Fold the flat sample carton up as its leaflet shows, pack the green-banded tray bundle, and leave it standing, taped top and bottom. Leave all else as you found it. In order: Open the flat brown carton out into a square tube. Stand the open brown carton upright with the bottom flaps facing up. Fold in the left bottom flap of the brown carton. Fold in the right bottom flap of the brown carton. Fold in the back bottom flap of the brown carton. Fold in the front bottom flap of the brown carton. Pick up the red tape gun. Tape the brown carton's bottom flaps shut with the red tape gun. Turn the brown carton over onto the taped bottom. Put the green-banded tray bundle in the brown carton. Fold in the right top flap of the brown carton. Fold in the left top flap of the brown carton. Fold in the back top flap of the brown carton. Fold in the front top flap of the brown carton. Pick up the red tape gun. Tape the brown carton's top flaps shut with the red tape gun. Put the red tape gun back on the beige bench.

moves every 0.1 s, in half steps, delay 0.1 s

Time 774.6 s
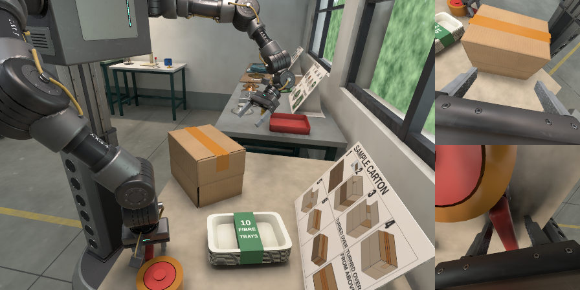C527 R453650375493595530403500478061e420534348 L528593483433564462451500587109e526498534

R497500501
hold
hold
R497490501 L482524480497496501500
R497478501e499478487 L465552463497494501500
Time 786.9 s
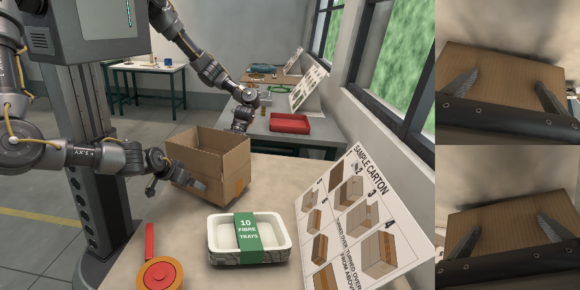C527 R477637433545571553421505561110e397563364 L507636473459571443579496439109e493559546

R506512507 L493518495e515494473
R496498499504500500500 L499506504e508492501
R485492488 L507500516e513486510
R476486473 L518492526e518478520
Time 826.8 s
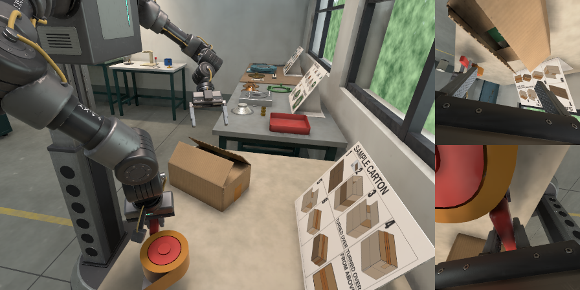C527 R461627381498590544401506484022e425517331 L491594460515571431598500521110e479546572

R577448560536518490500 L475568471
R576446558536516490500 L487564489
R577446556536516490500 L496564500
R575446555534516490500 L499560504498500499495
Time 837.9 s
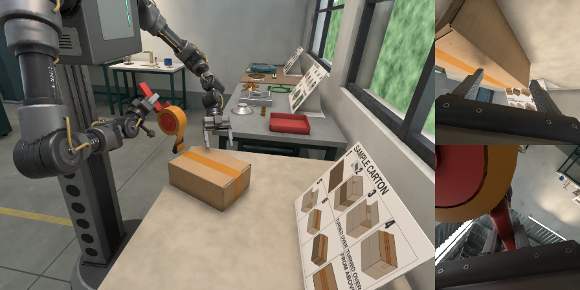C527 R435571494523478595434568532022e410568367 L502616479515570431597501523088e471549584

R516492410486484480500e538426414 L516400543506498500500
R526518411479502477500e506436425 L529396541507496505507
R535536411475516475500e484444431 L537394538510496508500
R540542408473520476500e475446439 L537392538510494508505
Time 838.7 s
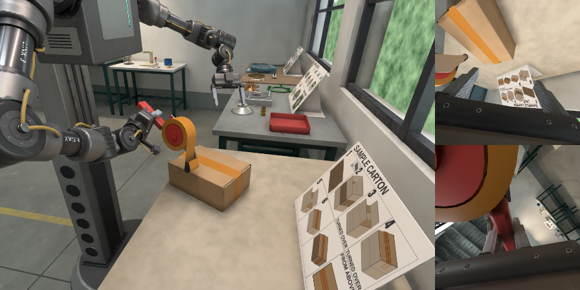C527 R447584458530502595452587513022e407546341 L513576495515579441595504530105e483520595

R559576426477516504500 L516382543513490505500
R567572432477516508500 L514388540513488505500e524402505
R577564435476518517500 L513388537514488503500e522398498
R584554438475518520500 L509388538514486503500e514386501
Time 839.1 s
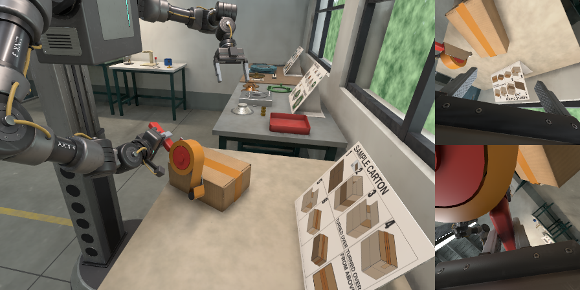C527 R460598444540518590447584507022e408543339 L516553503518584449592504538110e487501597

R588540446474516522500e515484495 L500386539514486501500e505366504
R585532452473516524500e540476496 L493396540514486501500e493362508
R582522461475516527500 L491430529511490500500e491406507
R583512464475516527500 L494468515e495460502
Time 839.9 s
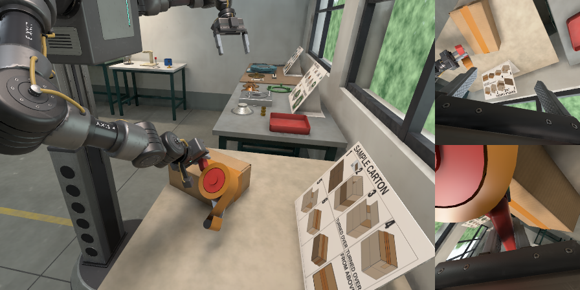C527 R493607429541558570419558500022e427535340 L515534510522588459589500546110e487477598

R586492495476512529500
R584486494476512529500
R585480497474514528500
R584476498476512529500
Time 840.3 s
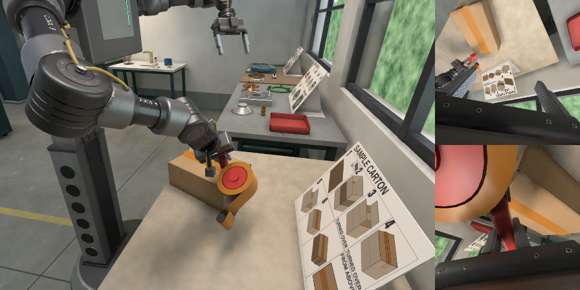C527 R510605428533575557408540501022e445530348 L515533510522588459589500546110e487477598

R585470497475512531500
R584462494475512531500
R584450494475512531500e609428594
R578444494475510531500e603420605
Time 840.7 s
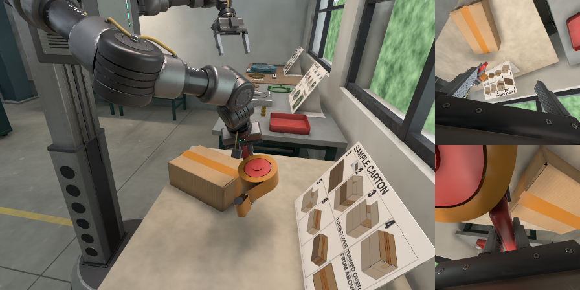C527 R526599427519588544402519505022e465519363 L515533510522588459589500546110e487477598

R576434491477510532500e598416622
R569432493478510530500e588414637
R547450495484508519500e558438604
R520476499e527468551
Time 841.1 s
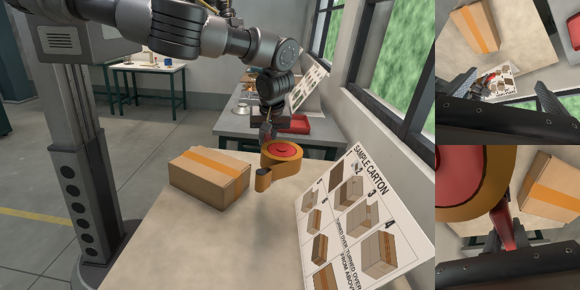C527 R540587426504594533401501511022e480504385 L515533510522588459589500546110e487477598

Re506494511
hold
R498498495
hold
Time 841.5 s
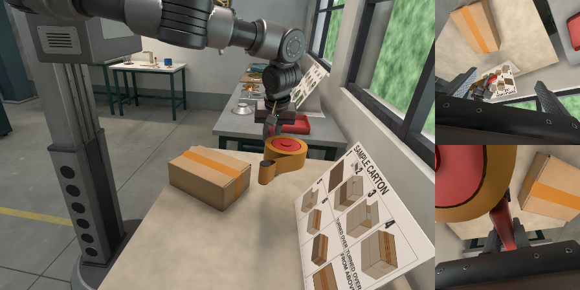C527 R540587426504595532401500511022e481504386 L515533510522588459589500546110e487477598

R500496500496500500500 B500500502
R499496502 B500500508
B501500516
B501500525
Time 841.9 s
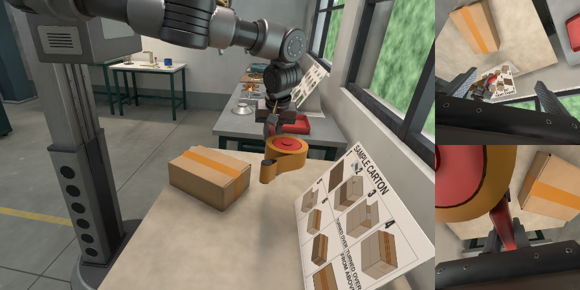C527 R541587429503595531400500509022e483504389 L515533513523588459588500548110e484477600

R501498503 B501500533
L499500504 B501500540
B502500548
L498500506 B502500555
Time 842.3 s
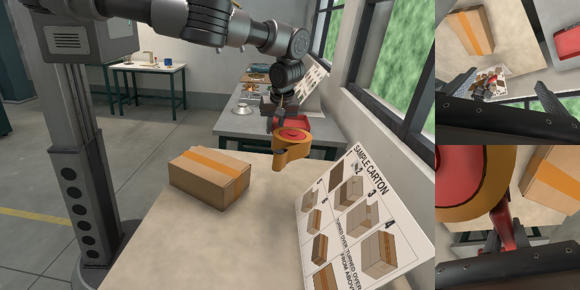C527 R547587448499595531400500497022e494504401 L511534528527588462581500558110e471477611

R499496502 B502500562
L497498503 B502500566
B502500571
B502500577
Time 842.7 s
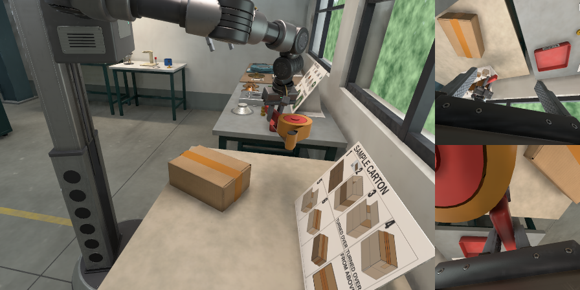C527 R551587480493595531402500478022e508504424 L500533552534588468569500573110e445477625

R497496501496498499500 B503500579
B503500582
L497500501 B503500584
B503500585
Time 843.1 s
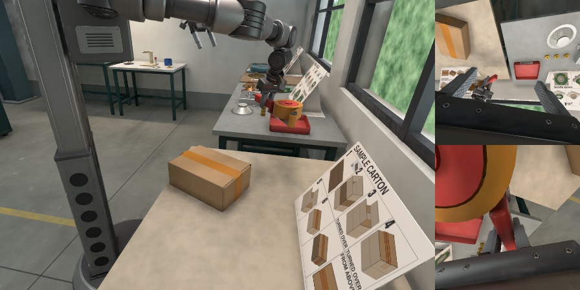C527 R548587521486595527411500454022e520504457 L481534578541588477549500587110e410477636

R498496499 B503500584
B503500585
B502500583
B502500581
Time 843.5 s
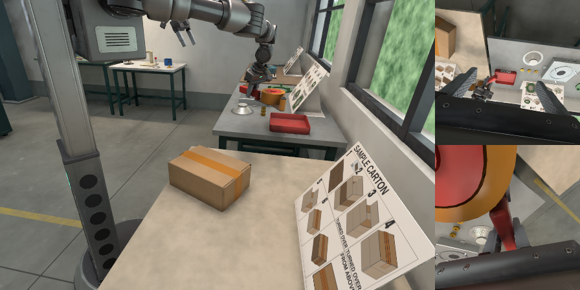C527 R535587560479595523425500434022e523504491 L456534600545588488526500596110e372477638

B503500576
L499498497 B503500572
B502500568
B502500562
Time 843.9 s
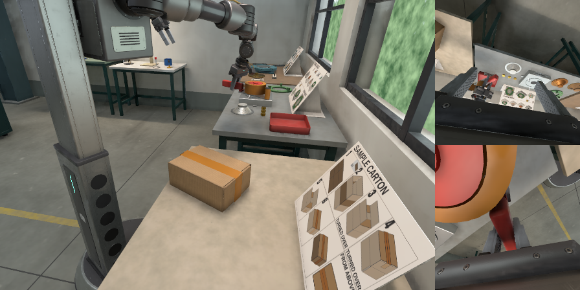C527 R515587591475595518441500419022e519504521 L430534612547588498505500600110e340477632

R501496496 B502500556
B502500548
B502500541
R503498497 L503500497 B501500533
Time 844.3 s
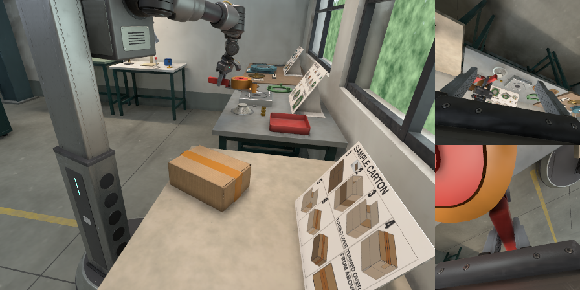C527 R498587609473595514453500411022e512504540 L411533618547588505490500600110e319477624

R503498497 B501500525
R503496497501502498500 B501500516
R504496495 L503498497 B500500508
hold
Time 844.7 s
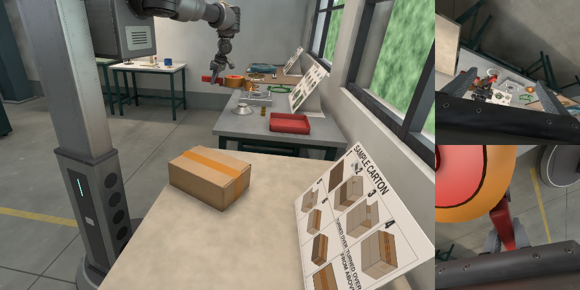C527 R492587615472595513458500409022e510504547 L404534619546588507485500599110e312477620

hold
R503496499499500497500
hold
hold
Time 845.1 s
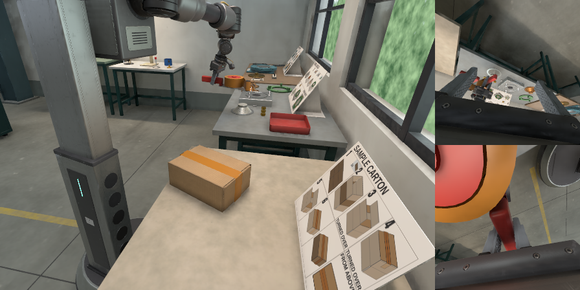C527 R492587615472595513458500409022e510504547 L405533619546588507485500599110e313477620

hold
hold
hold
R534500474496516499500
R568504453492532499500
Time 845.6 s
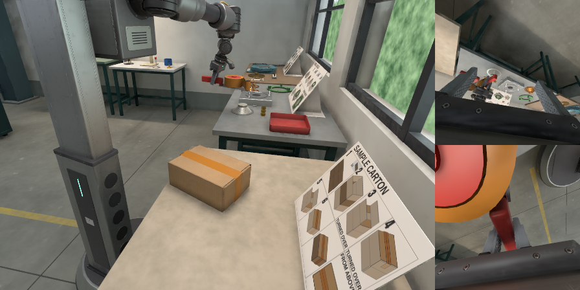C527 R493587614472595513457500410022e512504545 L405533619546588507485500599110e313477620

R591506437490542498500
R591506432492540499500
R588506429492542499500
R583504429492542499500
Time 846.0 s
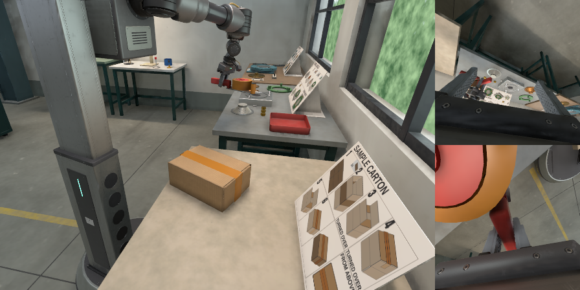C527 R509589603475596515434495425022e525507531 L405533619546588507485500599110e313477620

R581502431490542498500
R584500428490540498500
R582498427492540499500
R583498425492542499500
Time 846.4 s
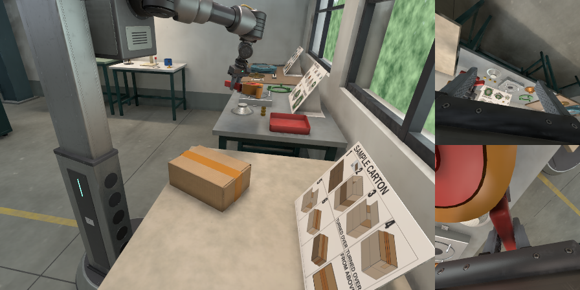C527 R525590589479596517416491447022e535508517 L404534619546588507485500599110e313477620

R578498425494542498500
R577498423493542497500e534492429
R575498424494542498500e531490431
R575496422494542498500
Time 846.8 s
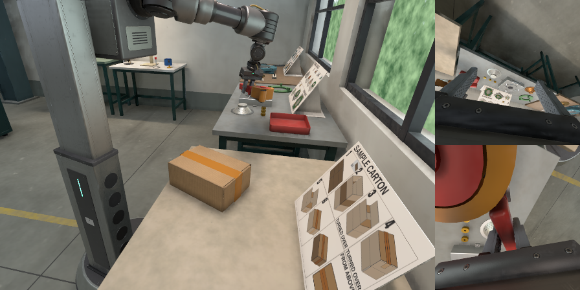C527 R541590574484597519404490473022e542507501 L405533619546588507485500599110e313477620

R574498419493540497500
R573498417492540499500
R573498417492542499500
R573496417494542498500
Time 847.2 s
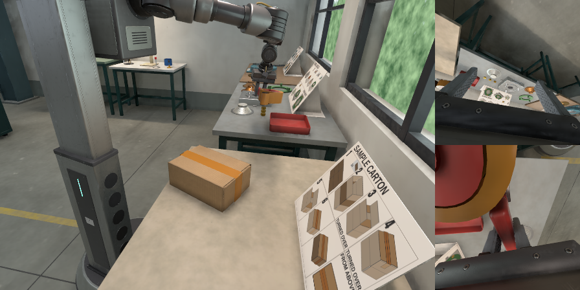C527 R555590559490598520401490502022e546506487 L405533619546588507485500599110e313477620

R569496415495542496500
R568494415495542496500
R565496411494542498500
R563496411494542498500
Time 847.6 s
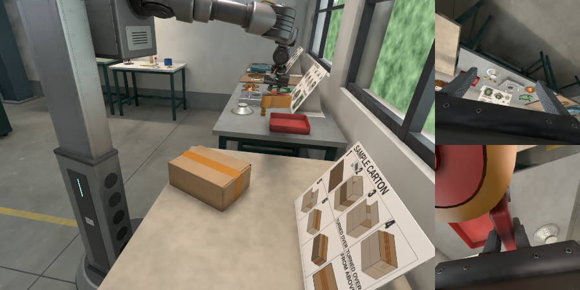C527 R569590542498598520405492530022e547505473 L405533619546588507485500599110e313477620

R561498410495542496500
R561496410495542496500
R560496407495542496500
R559494409495542496500
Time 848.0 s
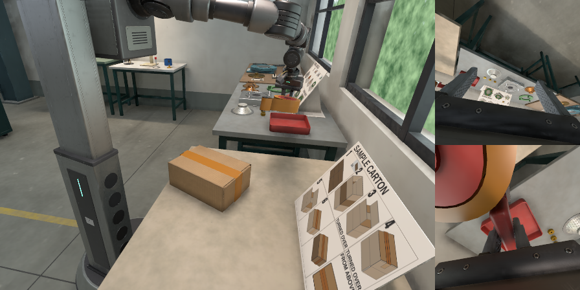C527 R581590525505598518418494556022e547503461 L405533619546588507485500599110e313477620

R557492408495542496500
R555492408497542497500
R553490407498542495500
R550488404498542495500
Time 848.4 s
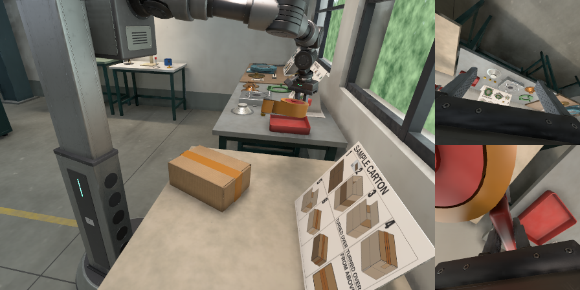C527 R592589507513598515437497578022e546500452 L405533619546588507485500599110e313477620

R548484405498540495500
R545484406498540495500
R545484406498542495500
R546486404498542495500
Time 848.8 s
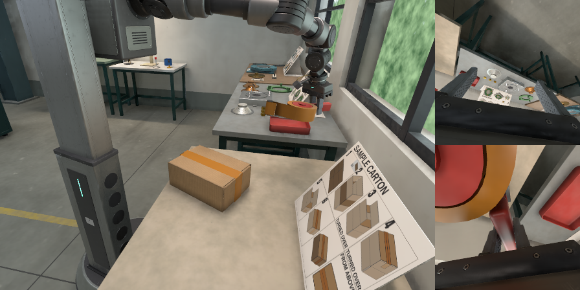C527 R602587489521597510461499592022e544496444 L405533619546588507485500599110e313477620

R547486402498542495500
R543486401498542495500
R540486404498542493500
R536486413500538494500
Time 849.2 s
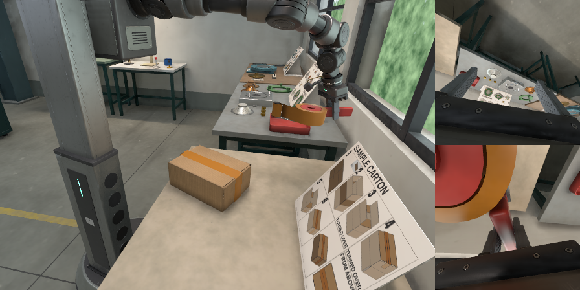C527 R611585470528596502489501599022e543494439 L405533619546588507485500599110e313477620

R522490442499526497500
R508492475
hold
hold
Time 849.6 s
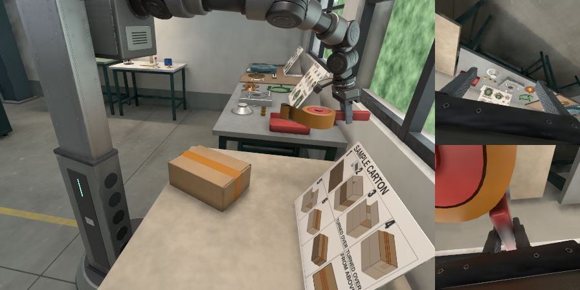C527 R616584460531595498504501600022e543493438 L405533618546588507485500599110e313477620

hold
R496498500501500503500
hold
R496502499e500502496 L498506499e500506500
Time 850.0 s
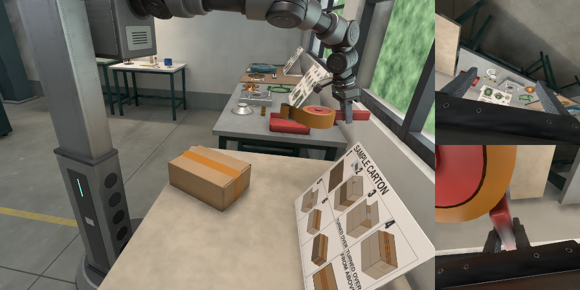C527 R616584460531595498504500600022e543493438 L405533619546588507485500599110e313477620

R498512499e499512497 L498516499e500516500
R497524501e499526497 L497528501e500530500
R497536501e500540500 L499538502e500540500
R497546501e500548500 L499550502e500550500
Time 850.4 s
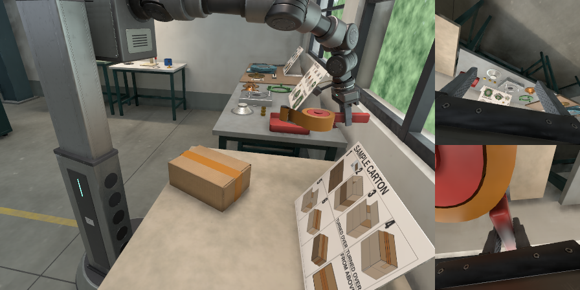C527 R615587460531595499504500600022e543498438 L404537619546588507485500599110e313482620

R498556499e499554502 L498560499e500556500
R498562499e501556503 L498564499e499560502
R496558499e499556502 L498560499e500558500
R497550501e500552500 L498554499e500554500
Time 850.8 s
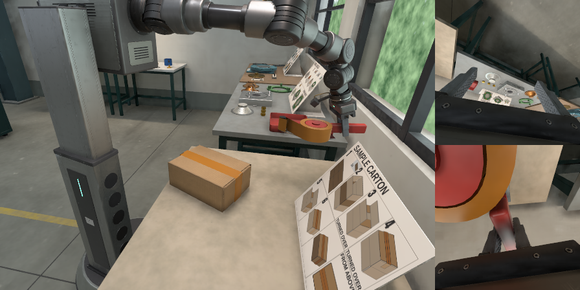C527 R616599460531595499504500600022e543508438 L405549619546588507485500599110e313493620

R496544500e500550500 L497548501e500550500
R497546501e500550500 L497550501e500550500
R496548499e501550498 L497550501e500550500
R498548499e500550500 L498552499e500550500
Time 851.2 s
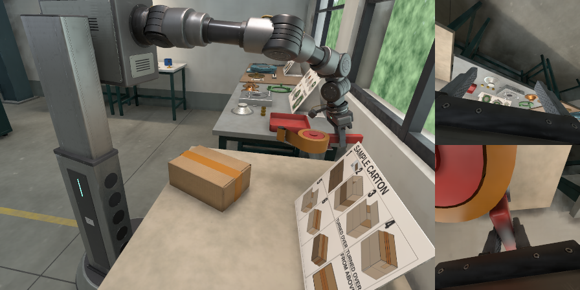C527 R616609460531595499504500600022e543518438 L405559619546588507485500599110e313503620

R497548501e501550498 L500550500e500550500
R497546501e500550500 L500550500e500552500
R496546499e499550497 L498550499e500552500
R498546499e499550497 L498550499e500550500
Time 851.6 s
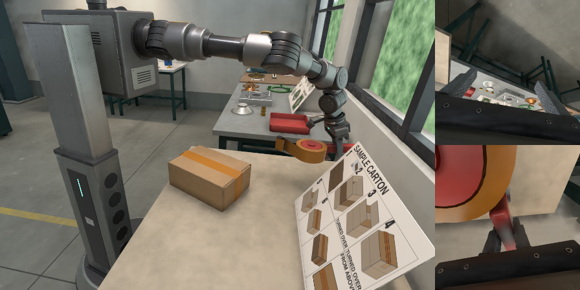C527 R616619460531595499504500600022e543528438 L405569619546588507485500599110e313513620

R498548499e500550500 L498550499e500550500
R497546501e500550500 L498548499e500550500
R497540501e499548497 L498544499e500546500
R496530499e498542495 L497534501e500538500
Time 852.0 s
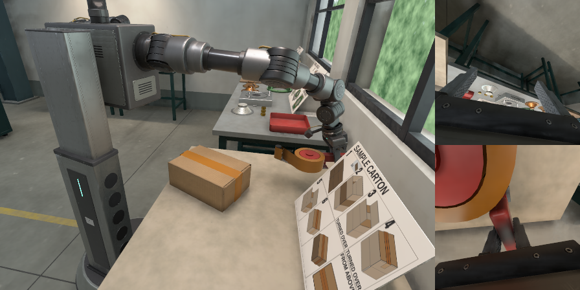C527 R616629460531595499504500600022e543538438 L405579619546588507485500599110e313523620

R496516499e498524499 L497520501
Re500510500
R497498501
hold
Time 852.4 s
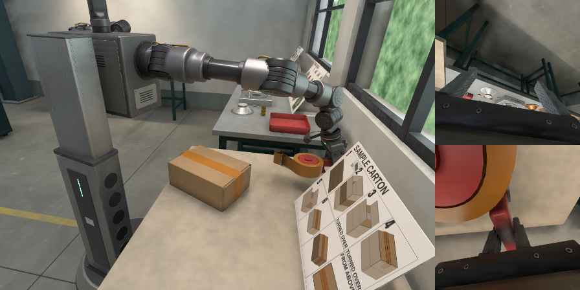C527 R615632460531595499504500600022e543541438 L405582619546588507485500599110e313526620

hold
R498498499
hold
R496522500
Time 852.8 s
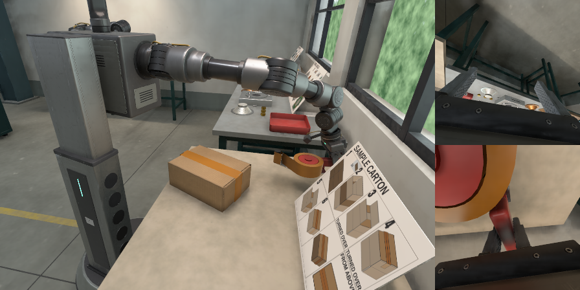C527 R616632460531595498504500600022e543541438 L405582619546588507485500599110e313526620

R495556507501500503500
R495574507501498503500
R497568503
R496552500
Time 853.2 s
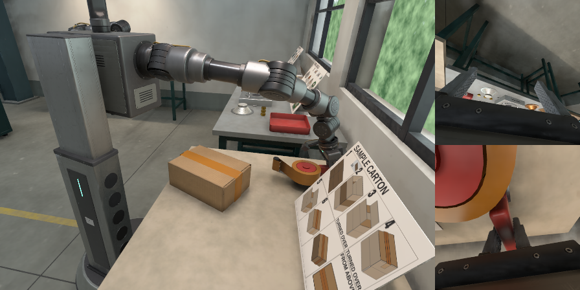C527 R615644461531595499503499600022e544546442 L405582619546588507485500599110e313526620

R496540500500500500539 L498500499
R496522500
R496510499
hold
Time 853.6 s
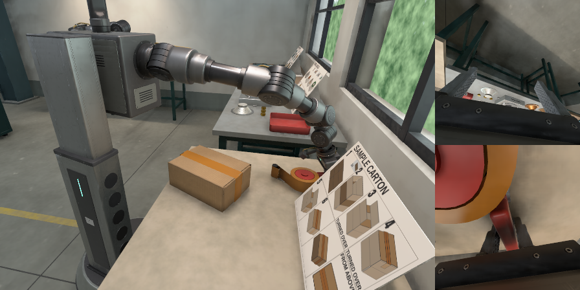C527 R615650461531595500504499600042e544549445 L404582619546588507485500599110e313526620

hold
hold
hold
R500500500
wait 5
R499500497
hold
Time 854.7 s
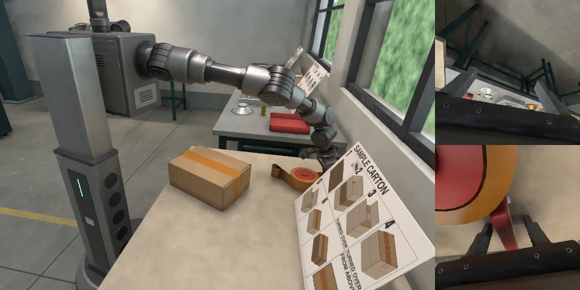C527 R615650461531595499504500600061e544549445 L404582619546588507485500599110e313526620

hold
hold
R500488500
R500478500
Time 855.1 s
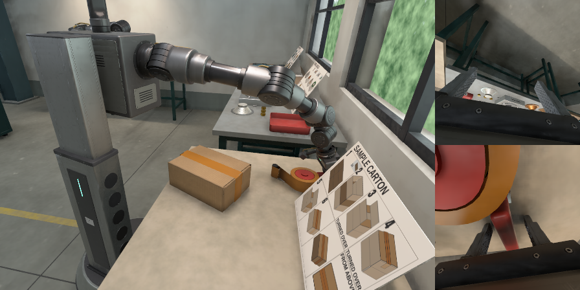C527 R615650461531595499503500600061e544549444 L404582619546588507485500599110e313526620

R500470500
R499464502
R500438500
R497412503500500500516
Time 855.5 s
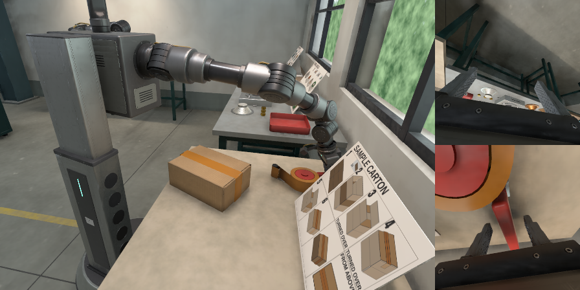C527 R615642461531595500503499600061e543545441 L405582619546588507485500599110e313526620

R476410501
R454426503500500500530
R443440503
R440444505500500500519
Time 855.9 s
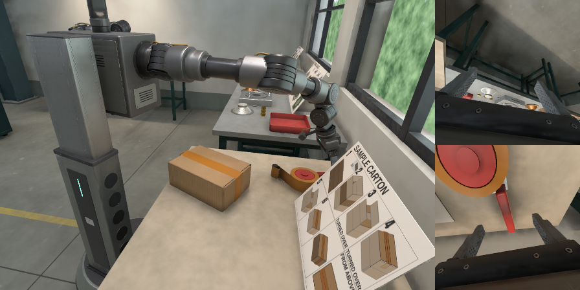C527 R608626462531595499504499600093e540537430 L404582619546588507485500599110e313526620

R441446507
R445448509e480484462
R463464507
hold
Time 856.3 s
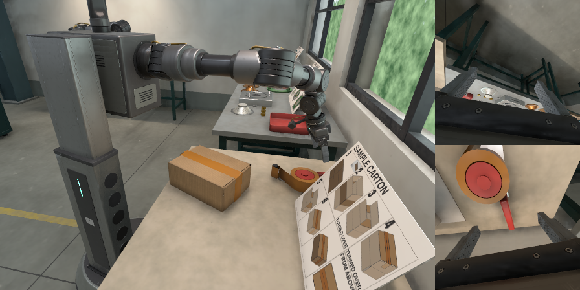C527 R598617463532595499503499600110e535533423 L404582619546588507485500599110e313526620

hold
hold
R500500500
hold
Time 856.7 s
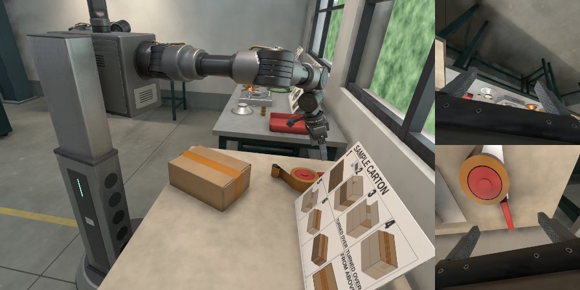C527 R598617463531595499503500600110e535533423 L405582619546588507485500599110e313526620

hold
hold
hold
hold
hold
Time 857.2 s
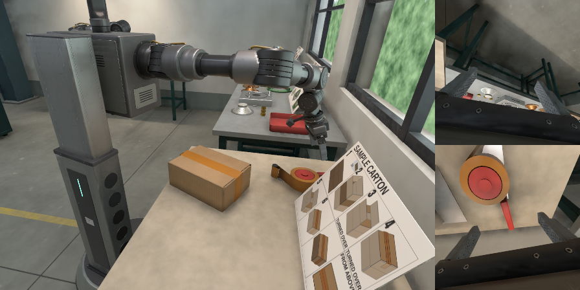C527 R598617463531595499504499600110e535533423 L404582619546588507485500599110e313526620

hold
hold
hold
hold
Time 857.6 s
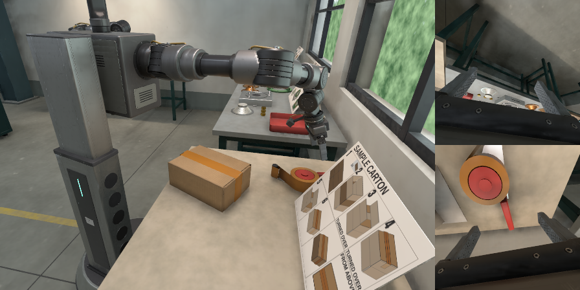C527 R598617463531595499504499600110e535533423 L404582619546588507485500599110e313526620

hold
hold
hold
hold
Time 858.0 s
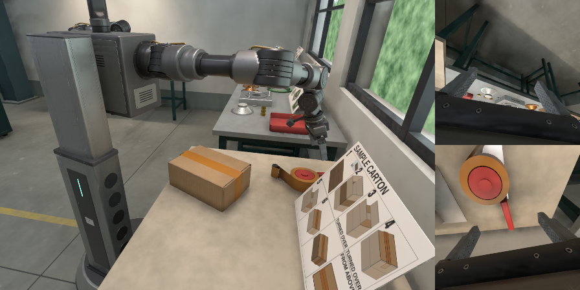C527 R598617463531595499504499600110e535533423 L404582619546588507485500599110e313526620

done
